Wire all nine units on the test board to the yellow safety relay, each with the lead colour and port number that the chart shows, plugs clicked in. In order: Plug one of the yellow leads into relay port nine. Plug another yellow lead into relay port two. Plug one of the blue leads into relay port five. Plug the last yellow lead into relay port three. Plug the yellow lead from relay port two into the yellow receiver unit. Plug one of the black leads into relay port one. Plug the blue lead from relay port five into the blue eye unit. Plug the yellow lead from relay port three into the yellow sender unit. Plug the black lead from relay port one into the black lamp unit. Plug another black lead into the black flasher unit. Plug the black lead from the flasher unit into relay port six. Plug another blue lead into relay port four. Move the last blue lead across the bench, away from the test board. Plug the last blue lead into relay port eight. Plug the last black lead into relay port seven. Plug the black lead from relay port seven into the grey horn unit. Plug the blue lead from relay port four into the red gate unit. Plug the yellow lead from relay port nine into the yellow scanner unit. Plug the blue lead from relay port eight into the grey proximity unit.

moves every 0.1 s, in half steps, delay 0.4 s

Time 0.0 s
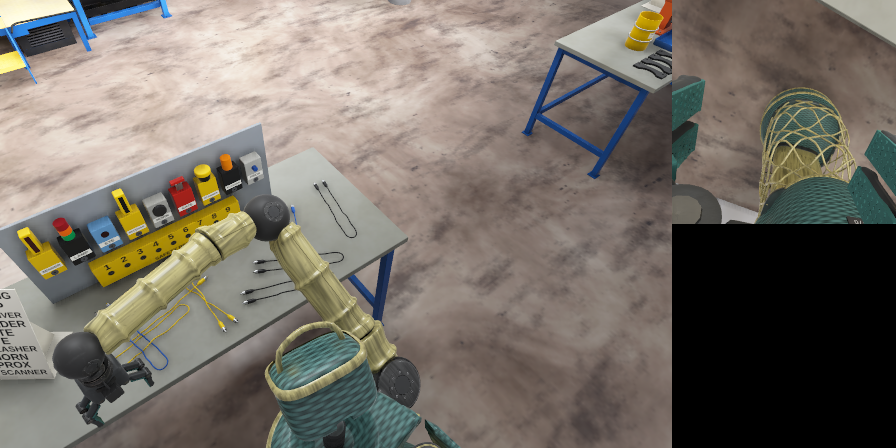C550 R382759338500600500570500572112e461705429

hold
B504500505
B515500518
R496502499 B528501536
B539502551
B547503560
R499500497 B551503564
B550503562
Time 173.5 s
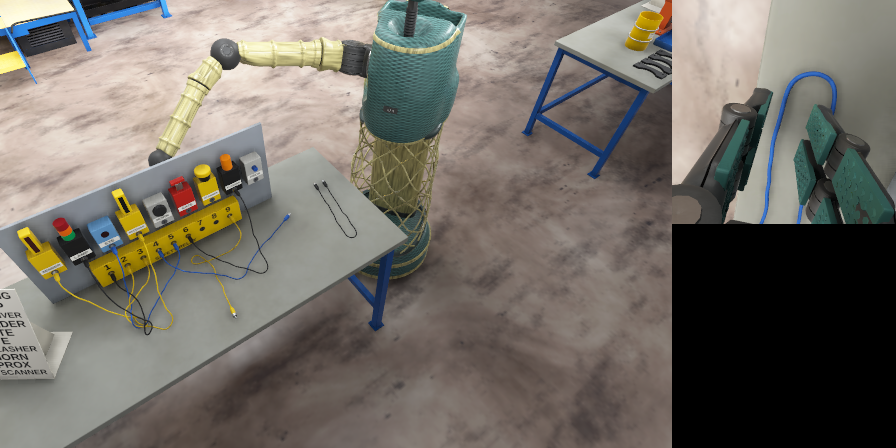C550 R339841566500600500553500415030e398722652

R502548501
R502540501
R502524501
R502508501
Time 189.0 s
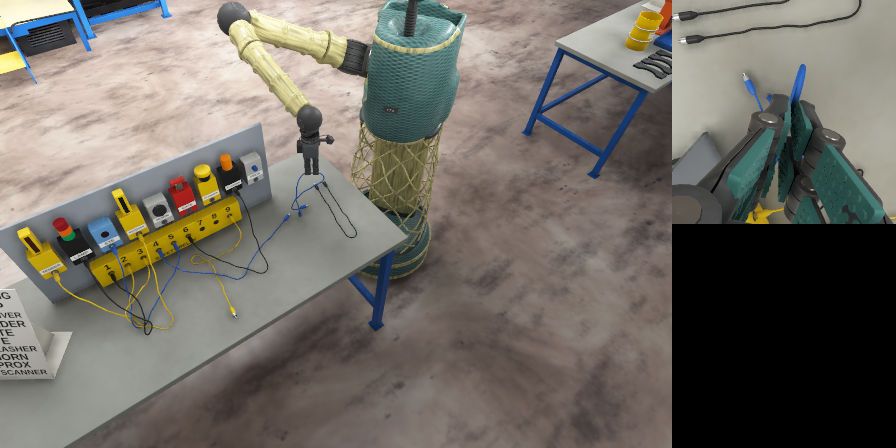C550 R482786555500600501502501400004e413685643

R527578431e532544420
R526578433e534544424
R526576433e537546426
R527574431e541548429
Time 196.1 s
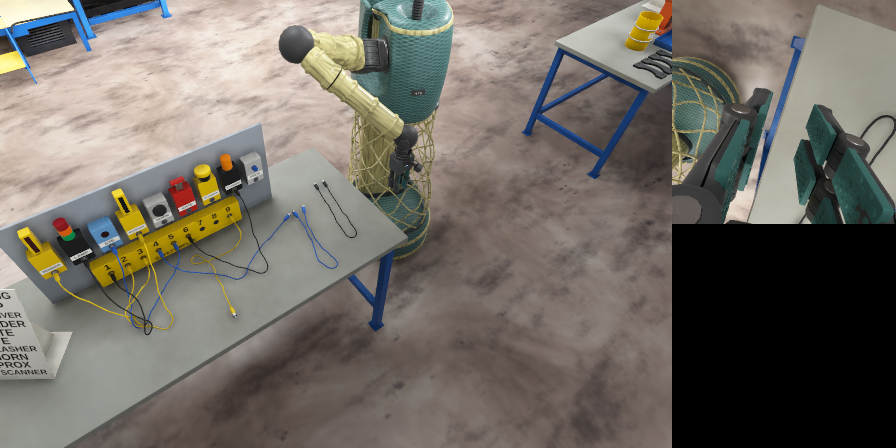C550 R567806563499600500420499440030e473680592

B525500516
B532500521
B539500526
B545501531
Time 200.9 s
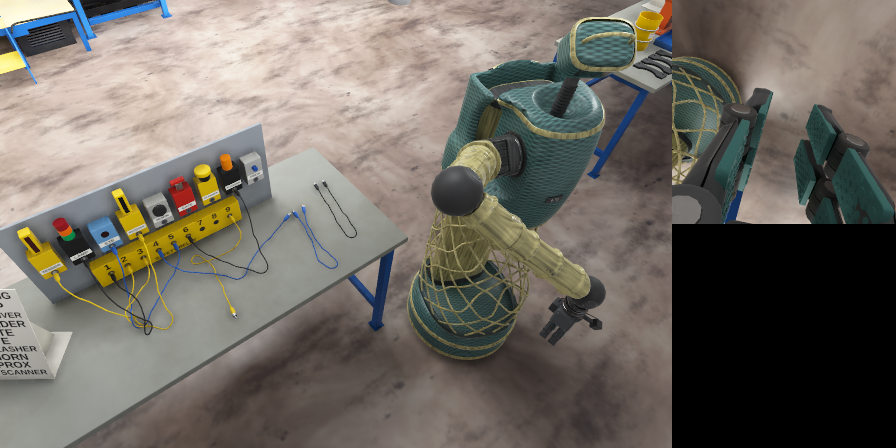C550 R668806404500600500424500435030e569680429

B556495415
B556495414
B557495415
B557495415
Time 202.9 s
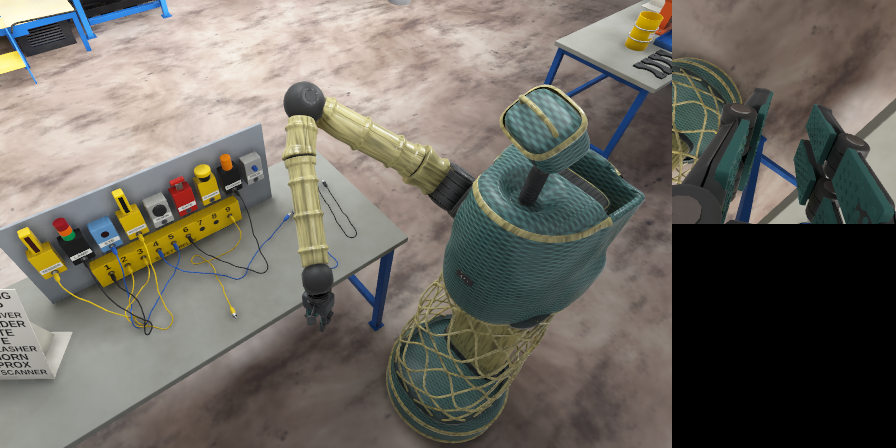C550 R489806416500600500415500552030e482680514

B522499472
B519499477
R499500497 B515499480
B512499485
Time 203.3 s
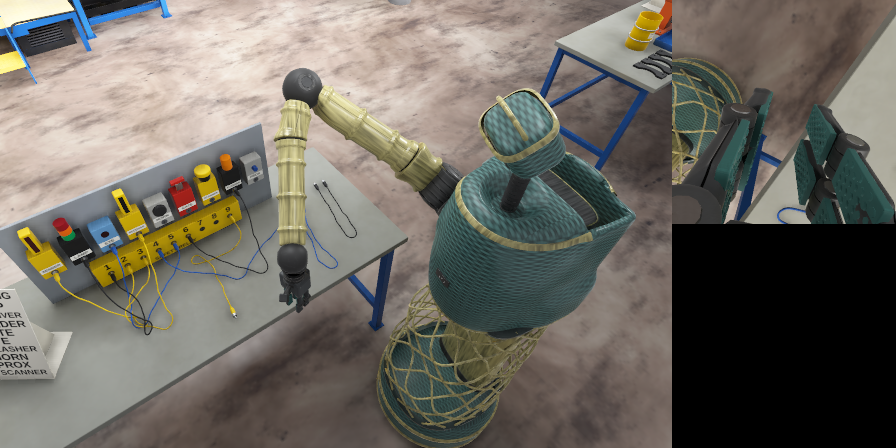C550 R473806432500600500424500565030e480680531

B508499489
B505499493
hold
hold
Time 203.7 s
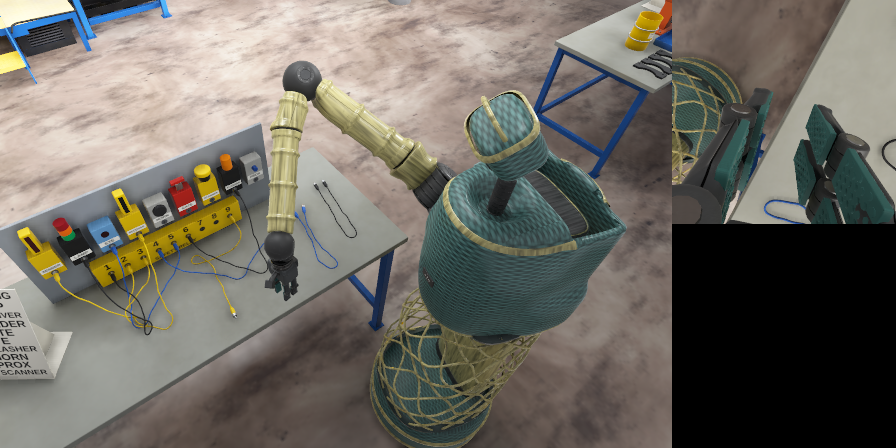C550 R464806442500600500429500570030e479680539

hold
R501500498
R501500498
hold
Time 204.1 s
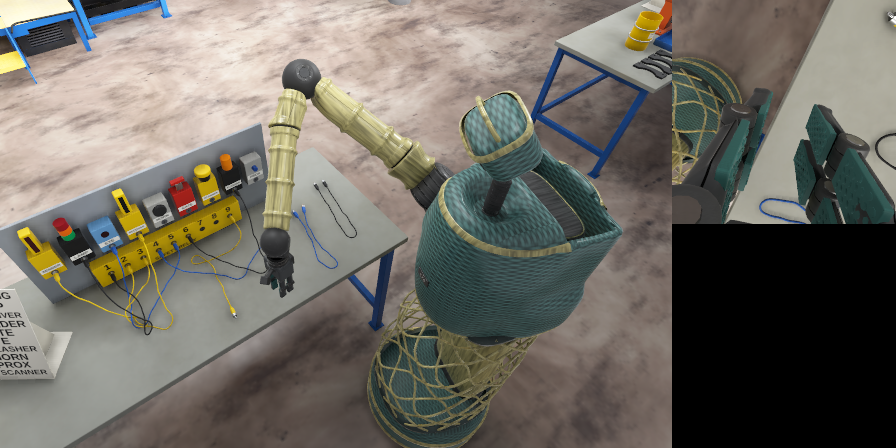C550 R461806444500600500430500571030e478680541

hold
R503502517 B500500500
R505506535500502500500
R509512562500510500500e522510556
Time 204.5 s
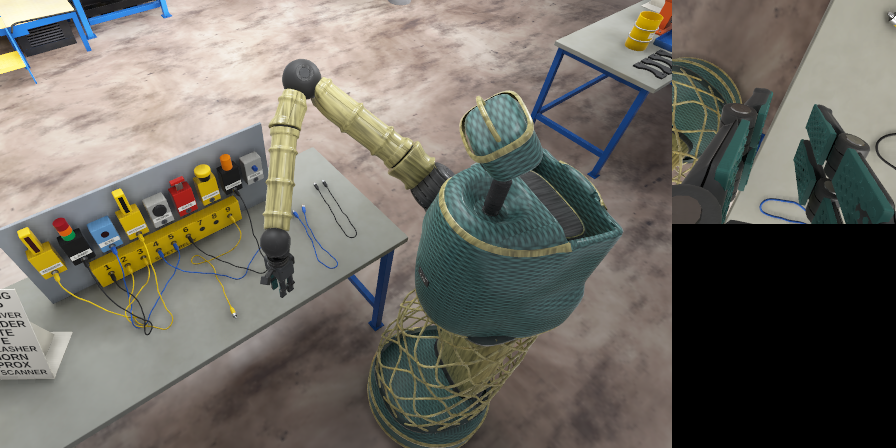C550 R461806444500600500430500572030e479680541

R513514581500522500500e533514576
R515516592500532500500e541518583
R517518593500538500500e545518583
R516520590500542500500e547520580
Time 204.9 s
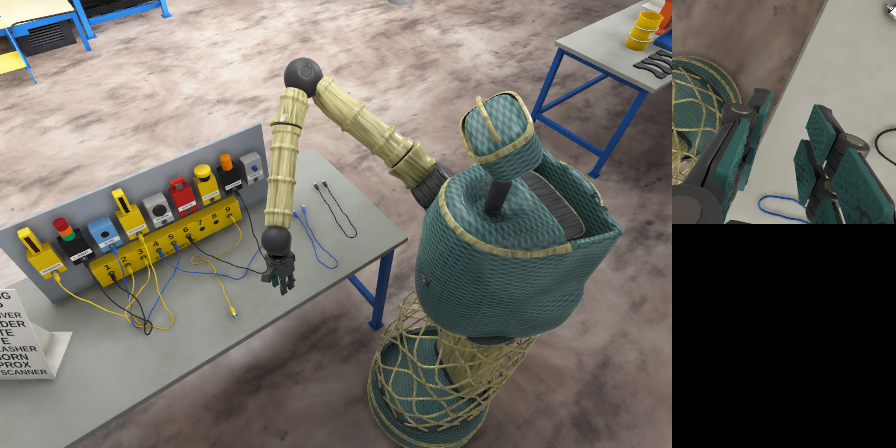C550 R462807446500600500430500572030e480680544

R516520588503546499500e548524578
R517518586503548499500e551526575
R515518582503550499500e552528573
R514516579502552501500e556530571
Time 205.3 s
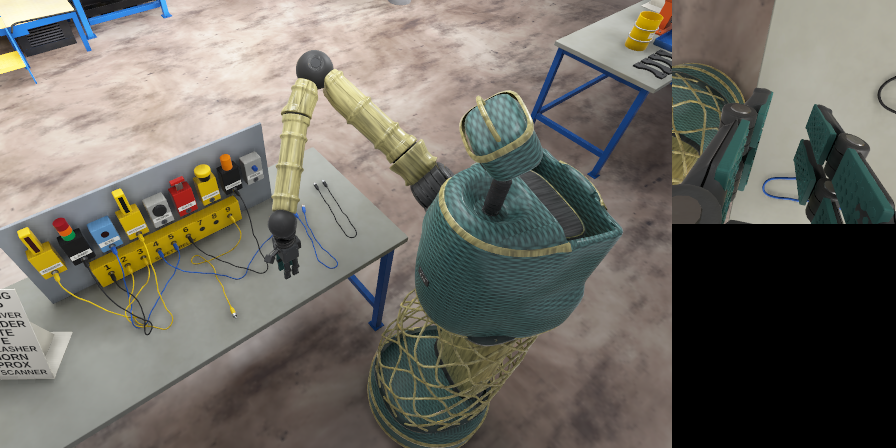C550 R465811466500600499448501585030e489684562

R512518578502552501500e558536571
R509516576503552499500e560540569
R506518577503552499500
R505518575503554499500
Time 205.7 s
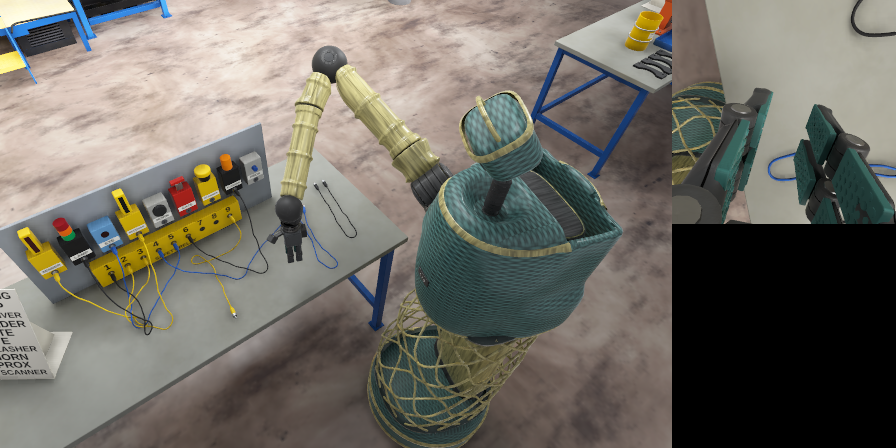C550 R468815485500600499480501598030e500690580

R506518574503554499500e555506540
R506516574503552499500e542456506
R502516576503552499500e527414477
R501514578503554499500e518400462
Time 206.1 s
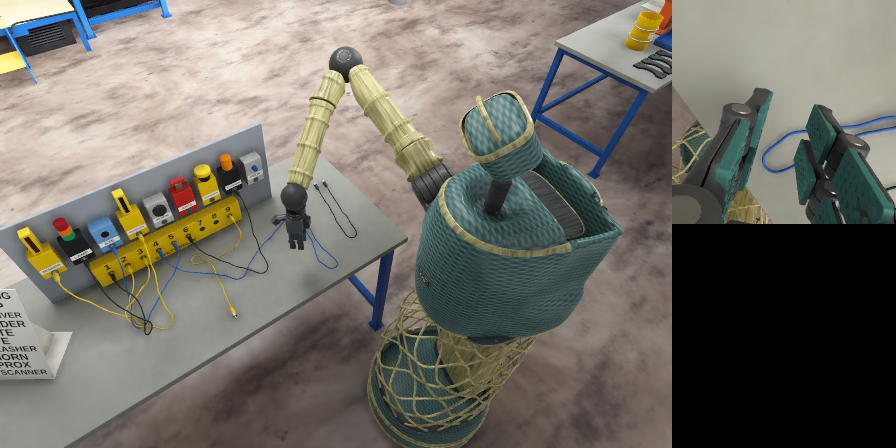C550 R470819501500600499519501598030e514700595

R501514580502552501500e509402451
R501516585502550501500e496402437
R501518588501550498500e483408426
R500516587501548498500e474420420
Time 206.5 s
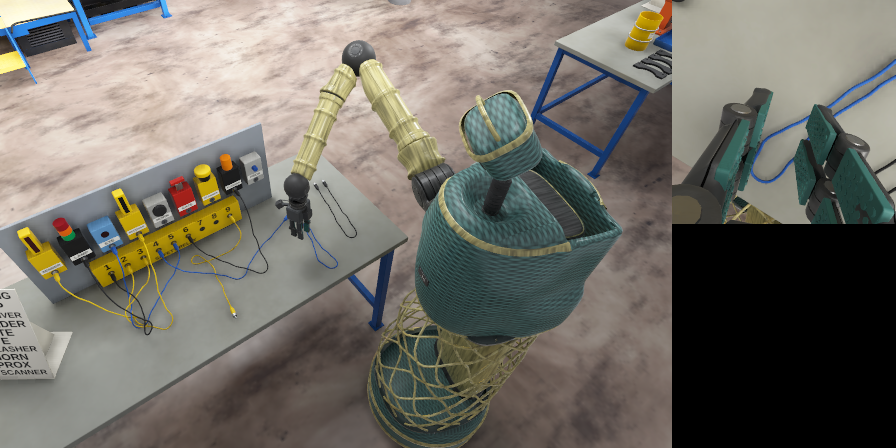C550 R471823518500600499555500584030e524693599

R500516589502546501500e471436425
R502518593502542501500e469458438
R501522595500538500500e468478454
R498532578500532500500e462500470
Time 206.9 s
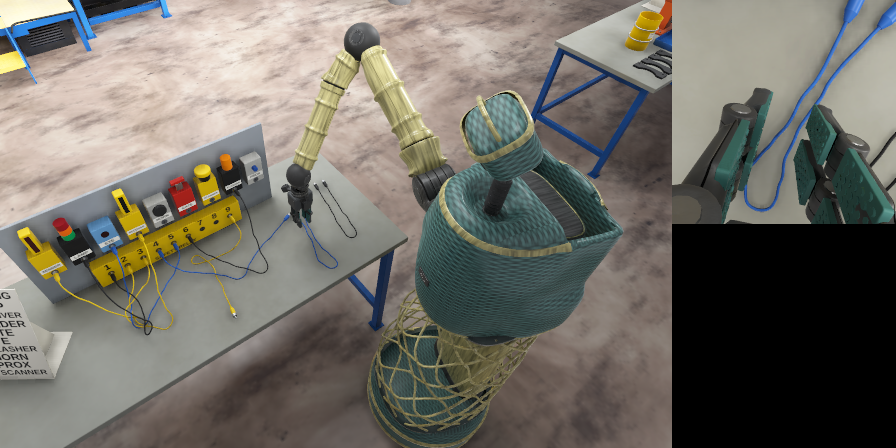C550 R472827536500600499582500557030e523673586

R498542557502524501500e463520490
R500540529503514499500e466526497
R502532508e470520492
R501516498e480510491
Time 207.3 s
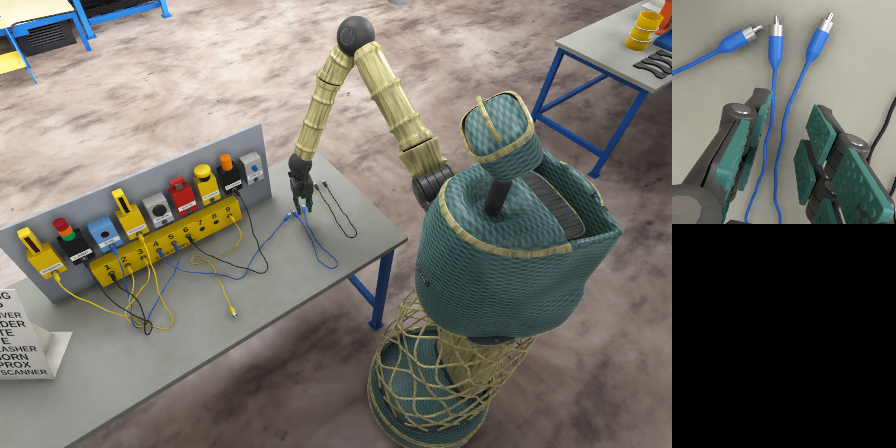C550 R472831556500600499596500528030e517664574

Re492502494
hold
hold
hold
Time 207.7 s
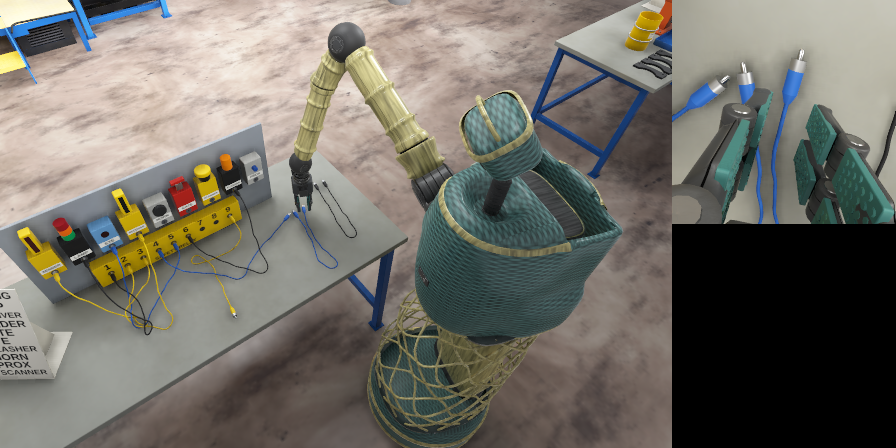C550 R471840564501600500599500516030e511669573

hold
hold
R501498496
hold
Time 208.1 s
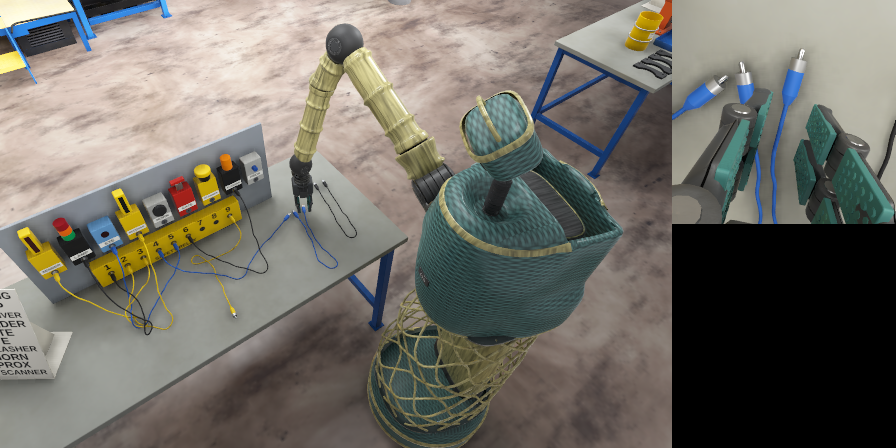C550 R471840564500600500599500516030e510669572

hold
hold
R503514502499498502492
R504528505
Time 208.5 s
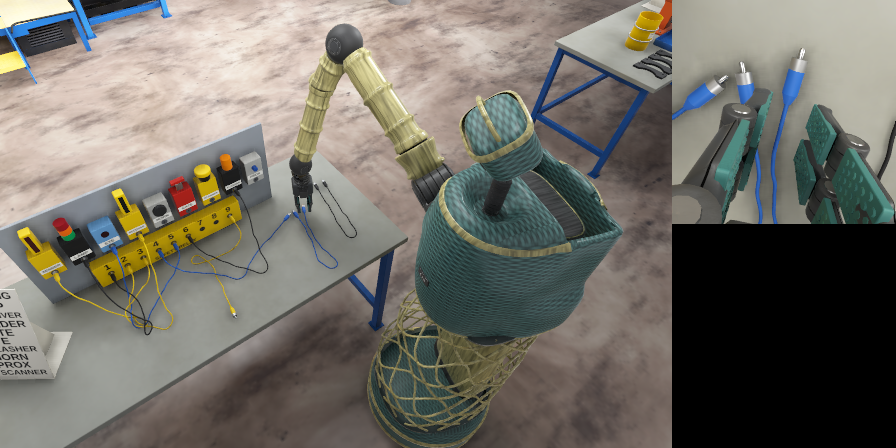C550 R471840563500600500599500516030e510669572

R502542504500496500500
R502546504500496500500
R502538504
R502524501
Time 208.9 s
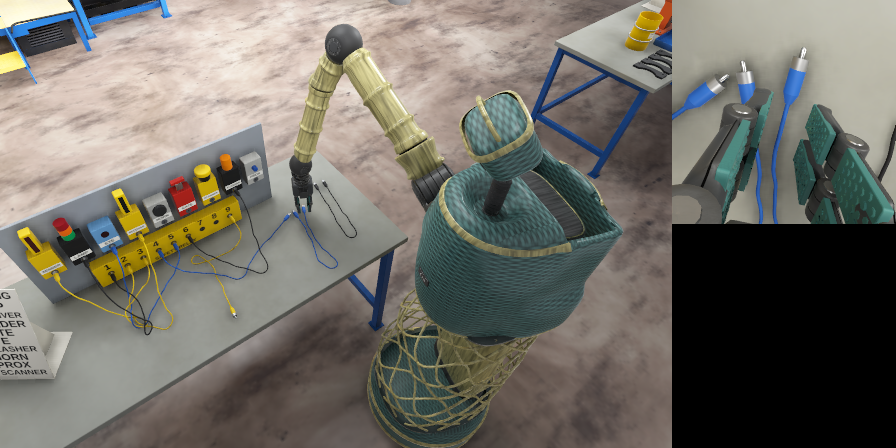C550 R472841563500600500599500517024e509670572

R501510498
hold
hold
R500500500500500500478
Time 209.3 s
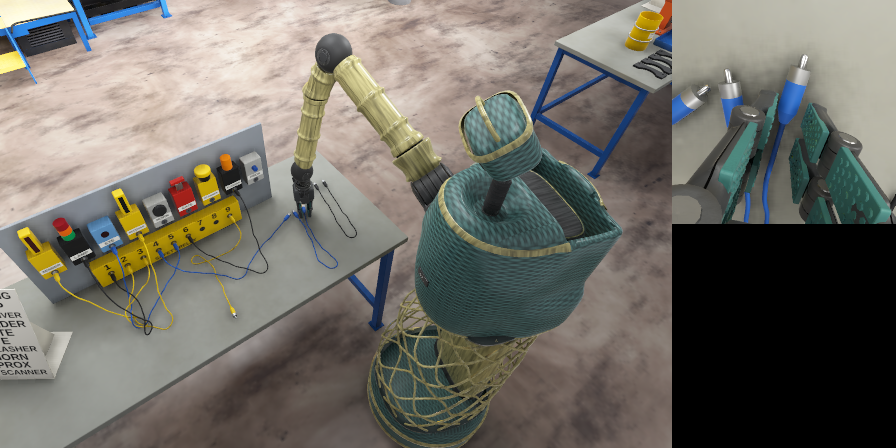C550 R472851564500600500598500519022e502676571

hold
hold
R501500498
R501498498
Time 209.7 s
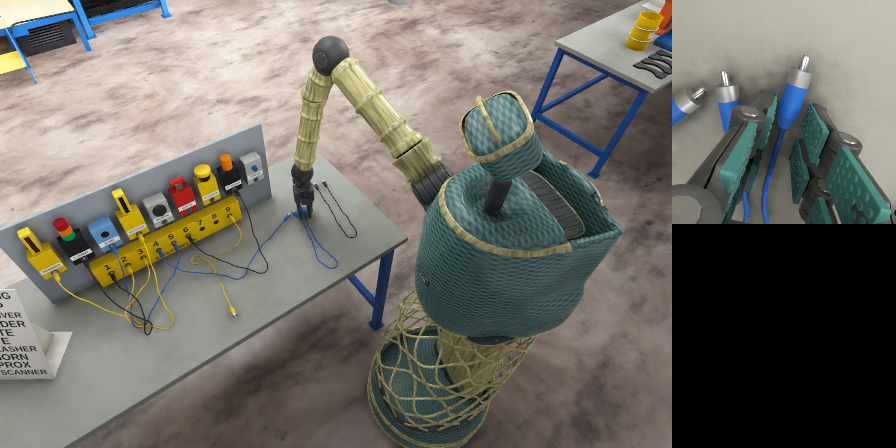C550 R472852564500600500598500519022e500677570

R503482495
R505462489e530470506
R506436473500498500500e543450497
R502420453500494500500e543438483
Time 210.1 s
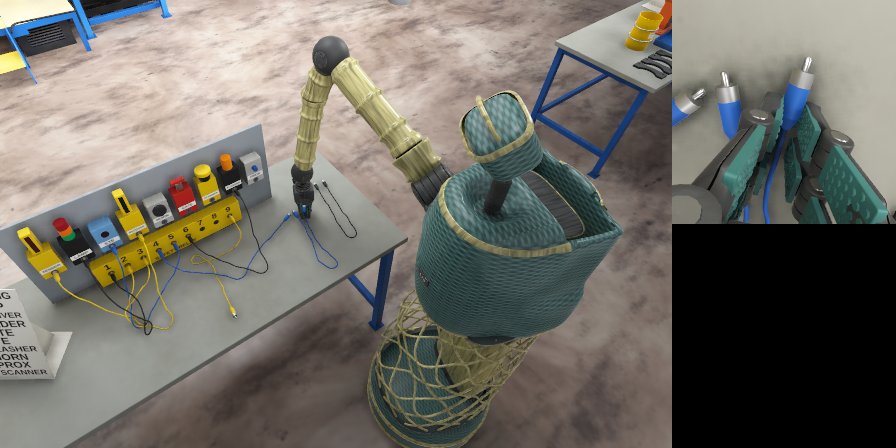C550 R472852564500600500598500519013e500677570

R485430425500492500500e517446461
R468448401501492498500e489462444
R457462392501490498500e476474438
R456466393500488500500e479478445
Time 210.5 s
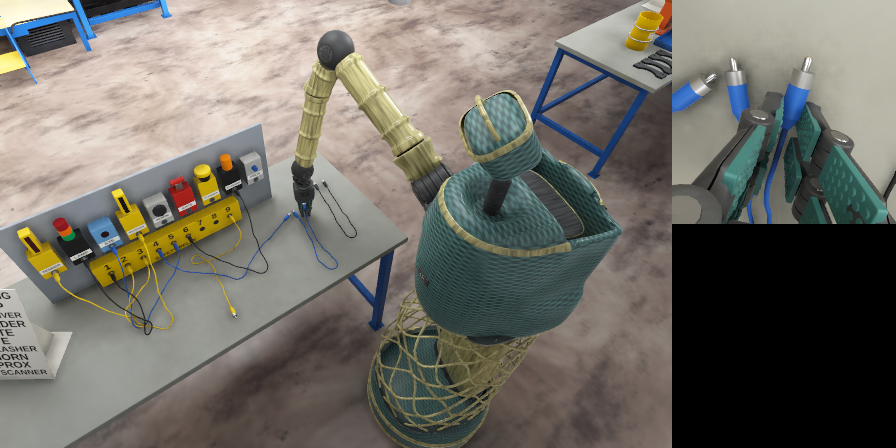C550 R472844562500600500598501519013e505671569

R457464396499488502500e482482452
R456464398499488502500e483486457
R448466398500488500500e482492462
R442470400500488500500e481500468
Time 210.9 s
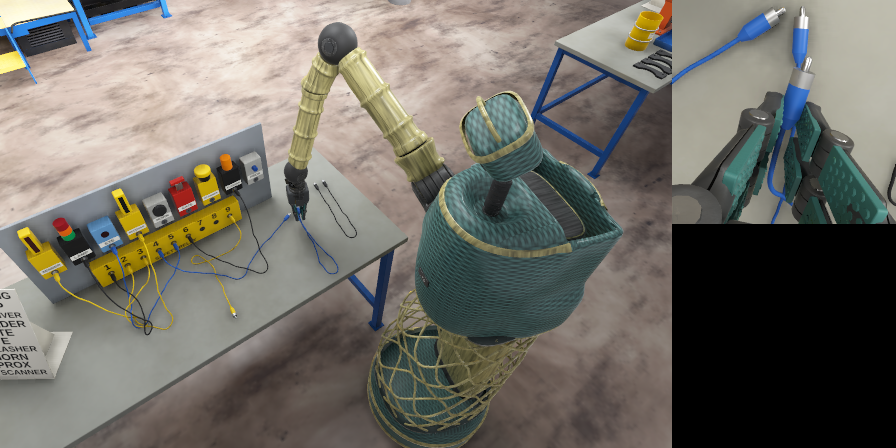C550 R467832543500600501597500526013e504661557

R434474408500486500500
R423478417499486502500
R413490432497486501500e464534493
R399500449499486502500e456548504
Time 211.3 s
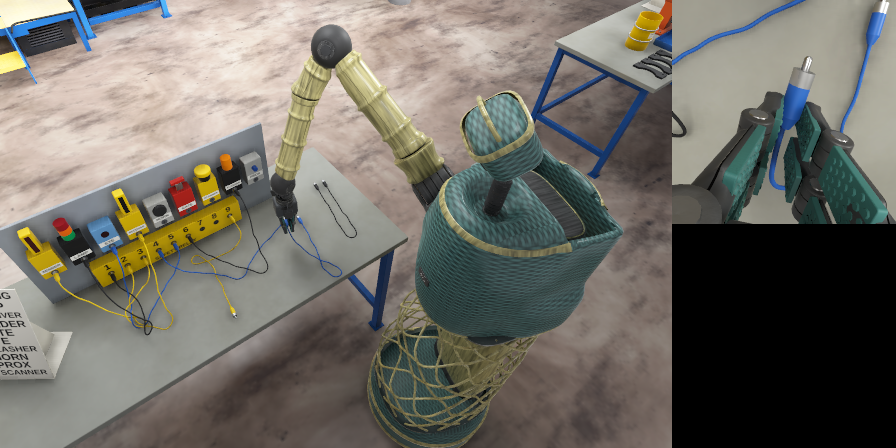C550 R457825521499600502594500534013e499657545

R391514480499488502500e453558512
R391526508499488502500e456566519
R398534537499488502500e464572531
R407540560501490503500e472572539
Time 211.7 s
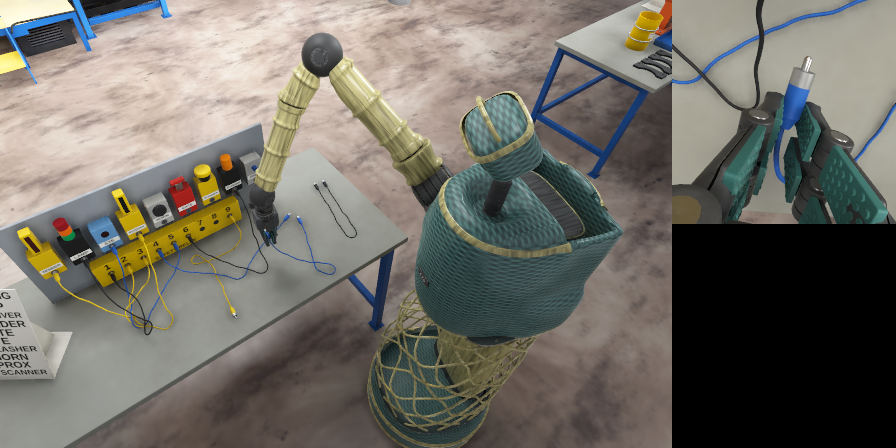C550 R441820503500600502590499544013e493661539

R415544573501490503500e475572541
R420546576501490503500e477572538
R430540571501492503500e483562532
R446532565e488552528
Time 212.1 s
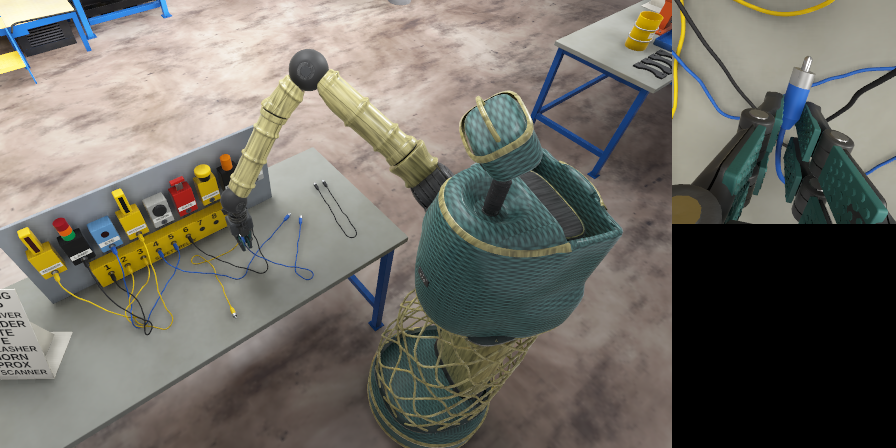C550 R418825503500600502585499552013e483675544

R465522549502498504500e494536520
R480514533e497522512
R490504515e499508504
hold
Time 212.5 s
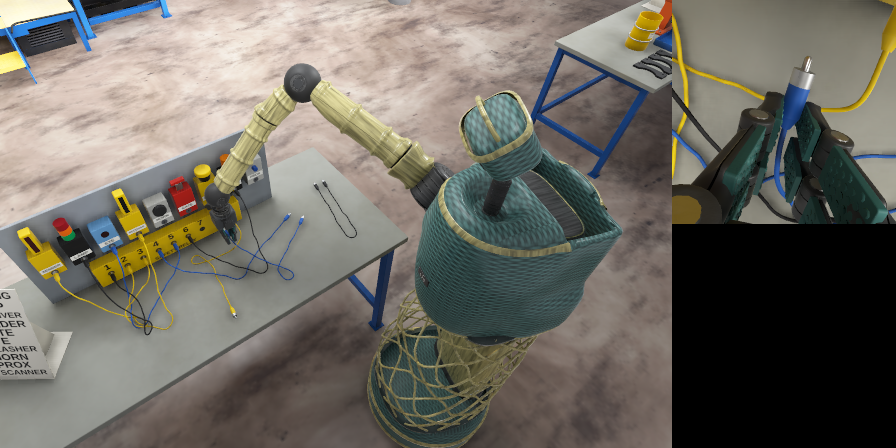C550 R401834518500600501582499558013e478691552

hold
R503500499
hold
hold
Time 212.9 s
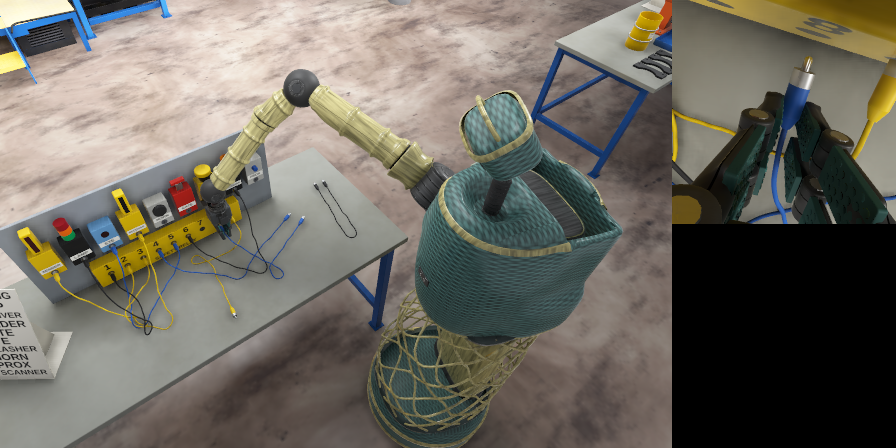C550 R395838526498600502581500558013e477696555

R495498504500498500500
R489496509
R486496514502500501500
R487498515505500503500
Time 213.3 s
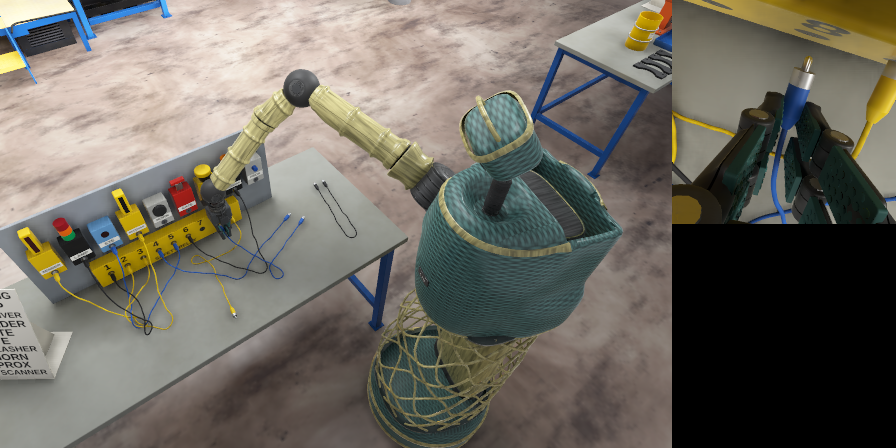C550 R395838526498600502581500558013e477696555

R490498515507500504500
R490496515507500504500
R491494513
hold
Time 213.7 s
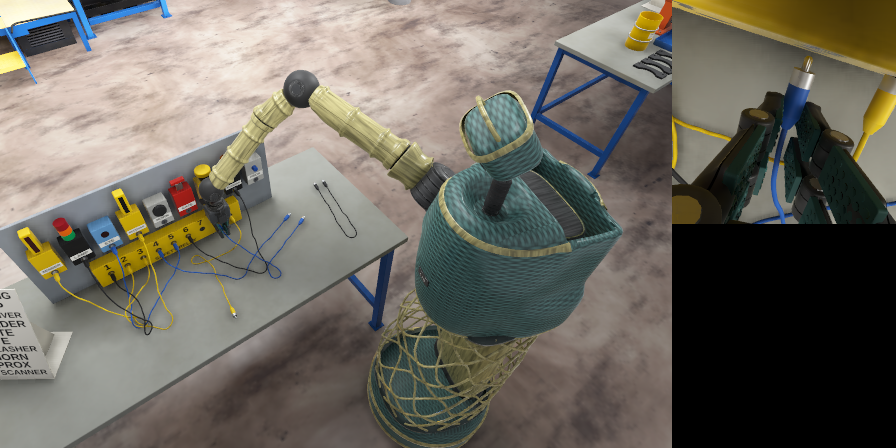C550 R393838528498600503581500559013e477697555

R498496503
R501496498
hold
hold
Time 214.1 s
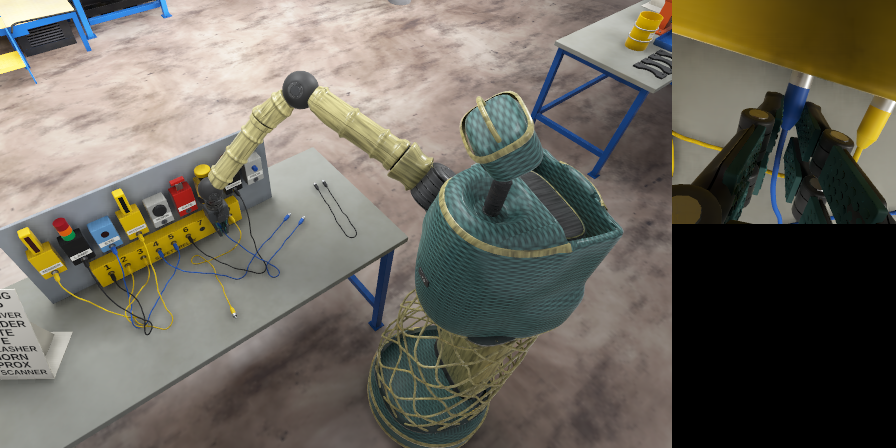C550 R392838530496600505581500559013e476697554

R501496498502500501517
hold
hold
hold
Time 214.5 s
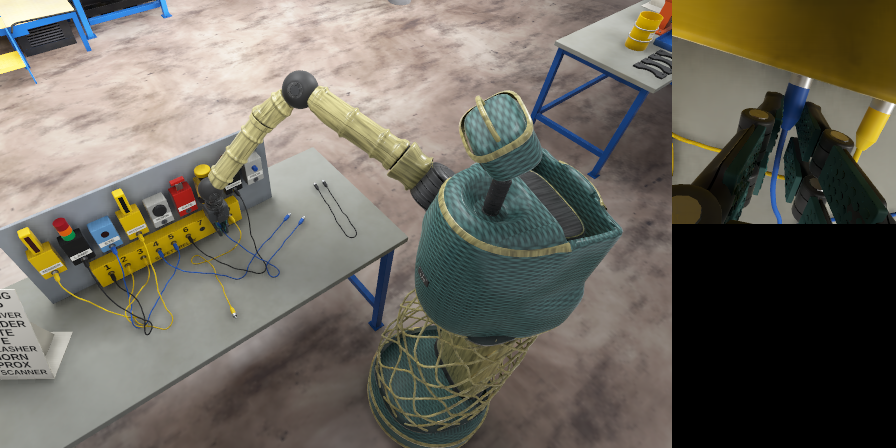C550 R391838530496600506581500559013e476696553

hold
hold
R512492486
R522482471
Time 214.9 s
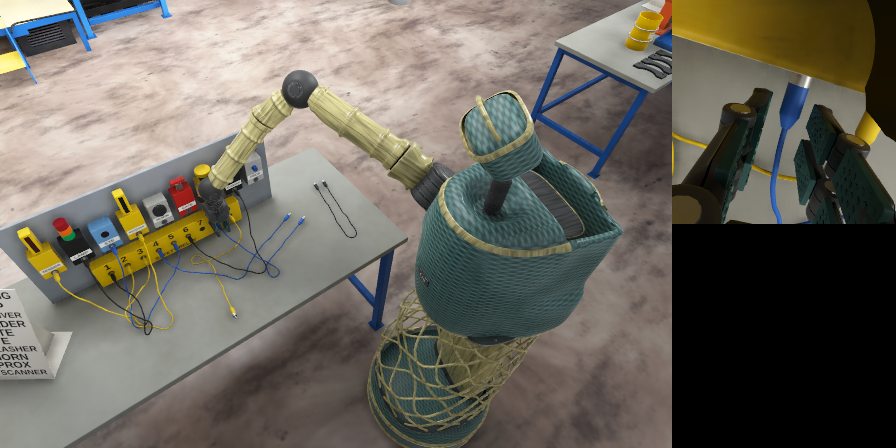C550 R391837530496600506581500559030e476696553

R534456453e515456488
R540430445500502500500
R530400462
R516380487498502499500e553434519
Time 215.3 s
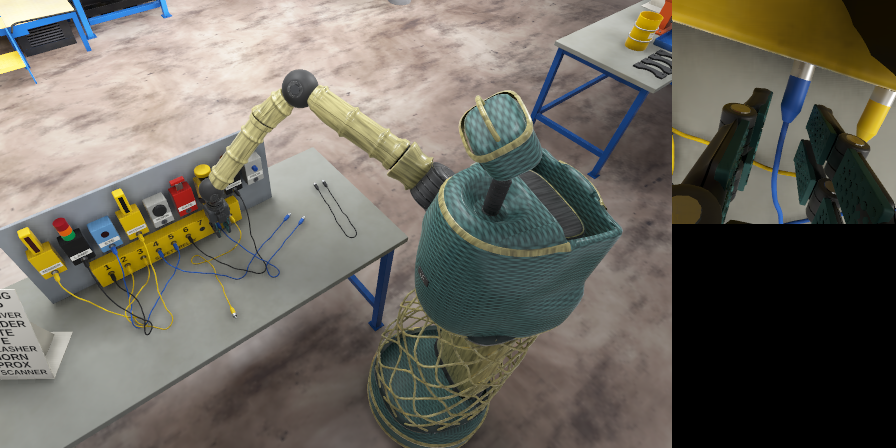C550 R393837528496600506581500559030e476695552

R516374508e564440538
R531384528498504496500e571444545
R555410551e579452558
R577438569499504497500e588462569
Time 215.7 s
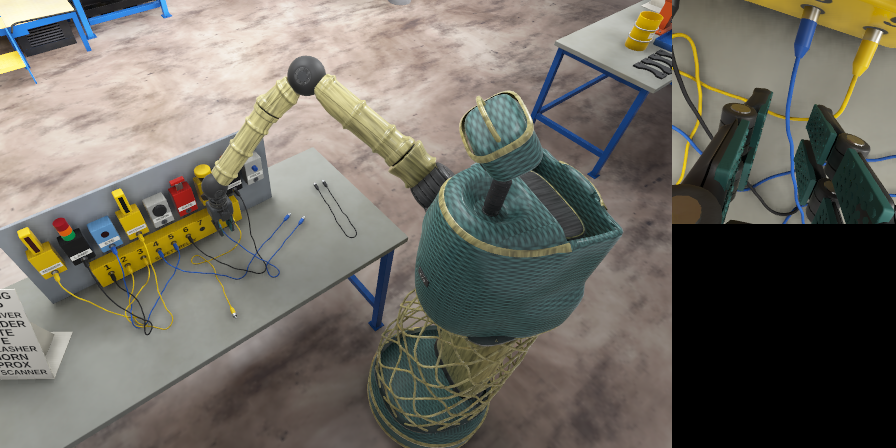C550 R399820520495600506581501558030e482682550

R589464582e591472573
R595484588499504497500e592480571
R595494588499504497500e591486566
R594498585499504497500e584472537
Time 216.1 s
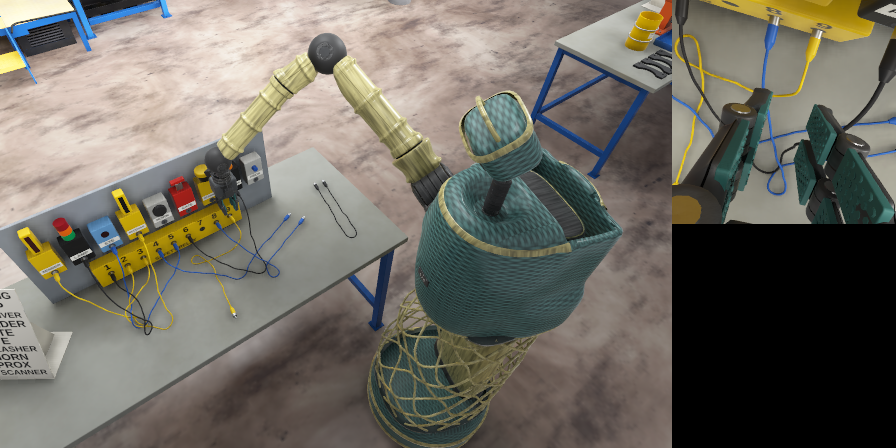C550 R406800526496600505582501557030e497670560

R597500585499504497500e567442490
R597500585501504496500e552424455
R596496586501504496500e538420436
R594496585499504497500e526428429
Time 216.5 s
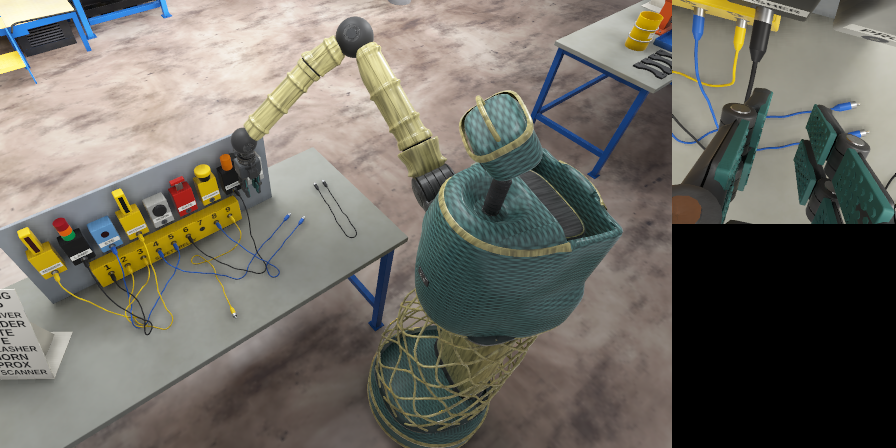C550 R428795546496600504584501554030e518665575

R596496586499504497500e518440430
R597500589499504497500e513454441
R594502590e511466455
R593508587499504497500e507478471
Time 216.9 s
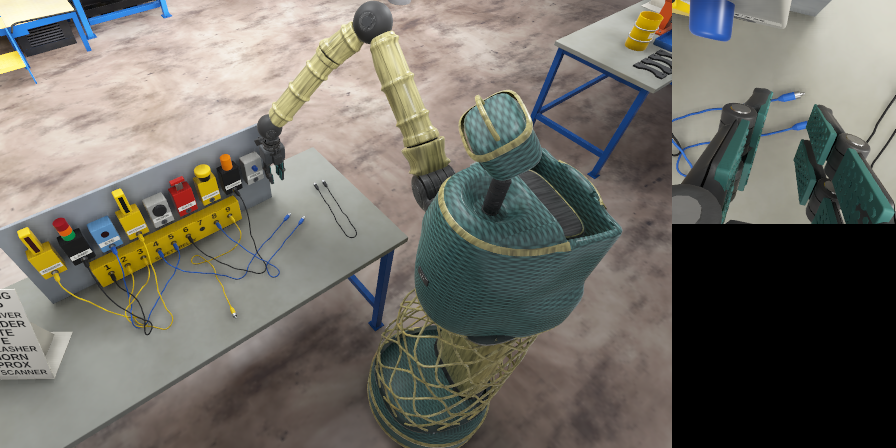C550 R448795564498600502585501552030e530651569

R592522581e502496494
R587544575499502497500e488514514
R565580558499502497500e452536521
R539606538501504498500e427558530
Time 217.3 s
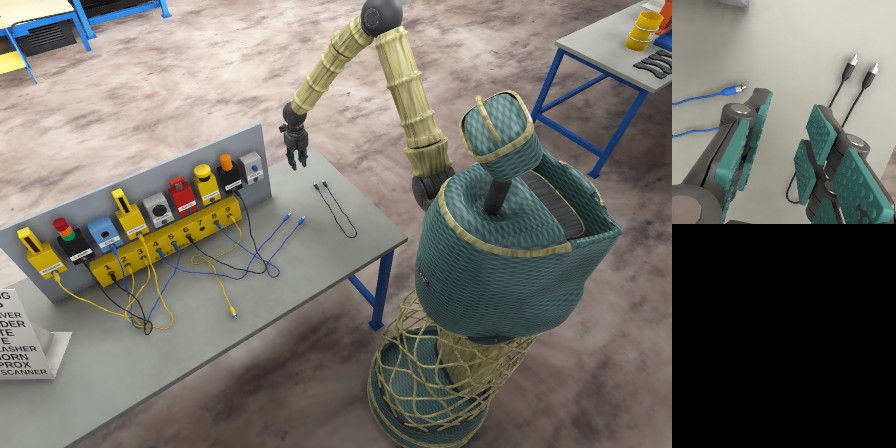C550 R469796583498600501587501550030e535640558

R517622518501504498500e422576544
R506622506
R503608499
R499588497500502500500
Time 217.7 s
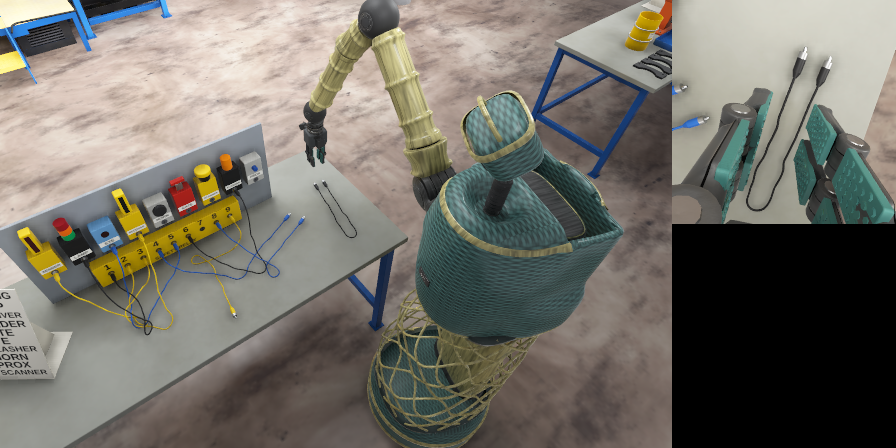C550 R485808597499600500588501548030e532643560

R499562494
R500540493
R501516496
hold
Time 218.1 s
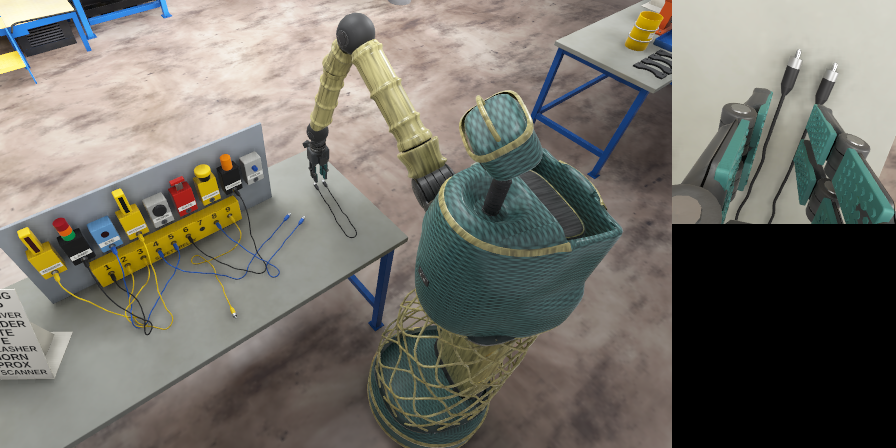C550 R486832599500600500588500547030e518660570

hold
hold
hold
R501498496
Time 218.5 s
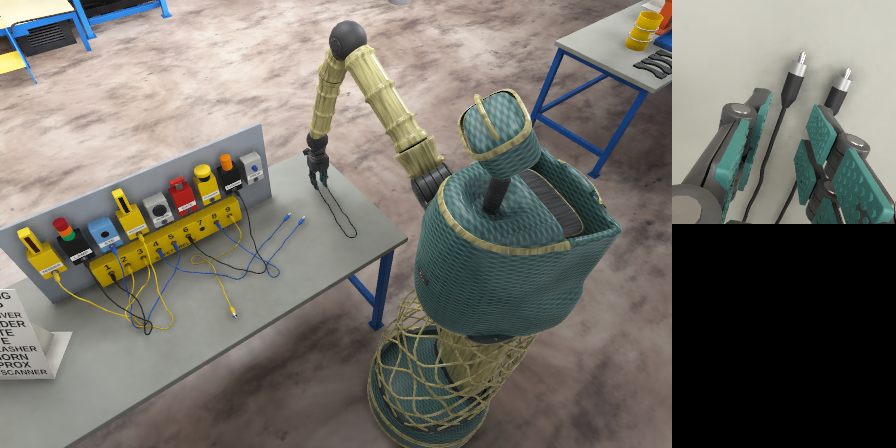C550 R486840599500600499589500546030e513667574

hold
hold
hold
hold
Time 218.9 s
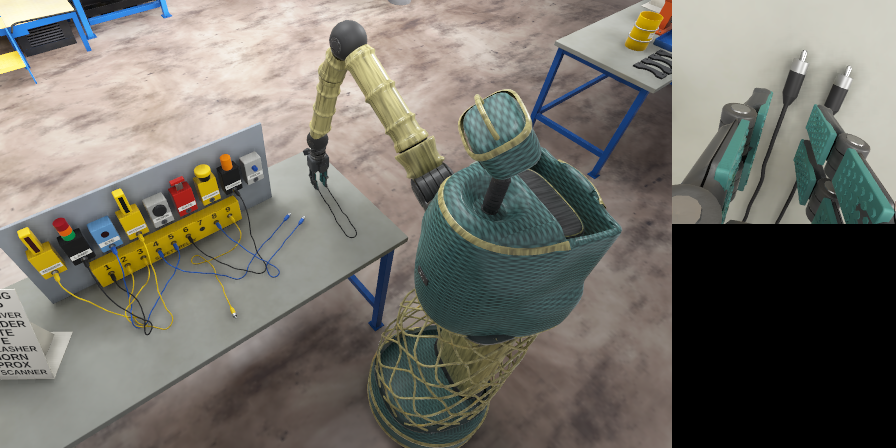C550 R486840599500600500589500546030e513667573

hold
R501510498500502500500
R503524499
R502540501500504500500
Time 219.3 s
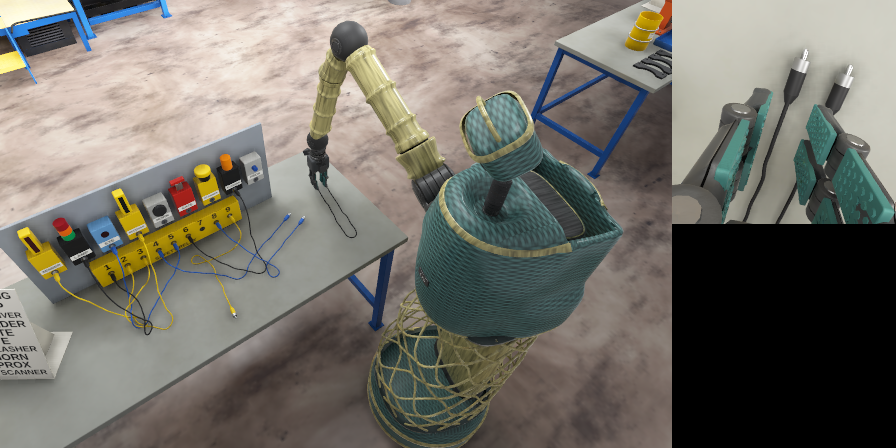C550 R486840598500600500589500546030e513667574

R501548503
R501540503500502500500
R501526503
R498510499
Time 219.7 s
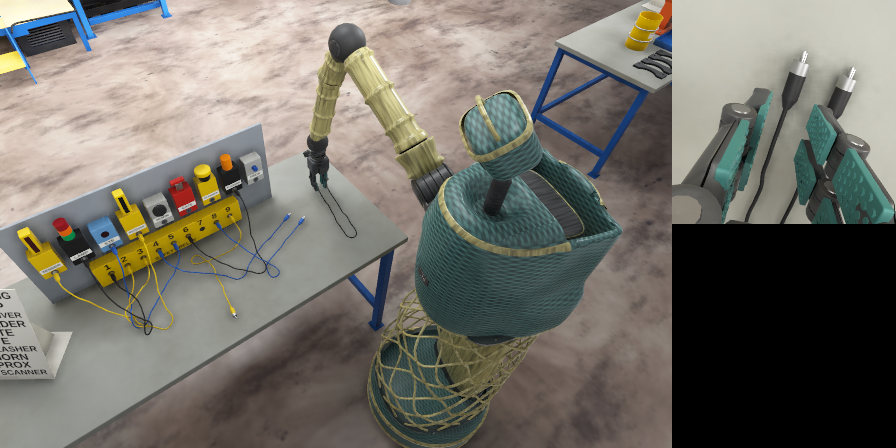C550 R486844599500600499589500545030e512670575

hold
hold
R503498495500500500469
hold
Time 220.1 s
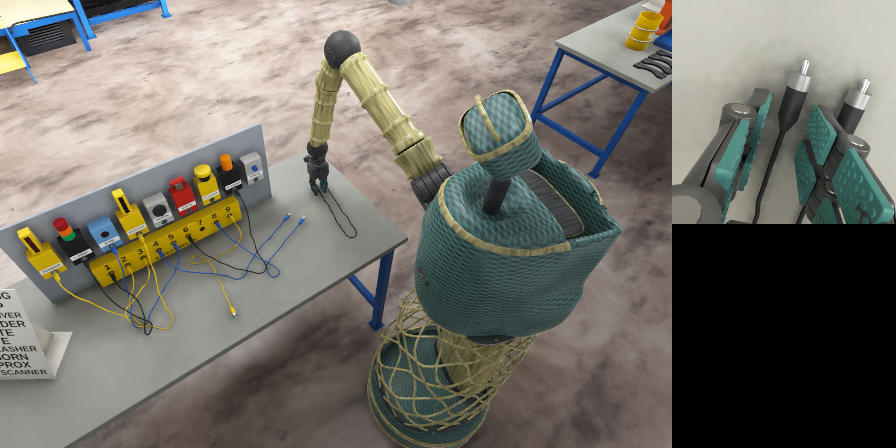C550 R486851600500600499590500544030e509677578

hold
hold
R501498498
R505484496
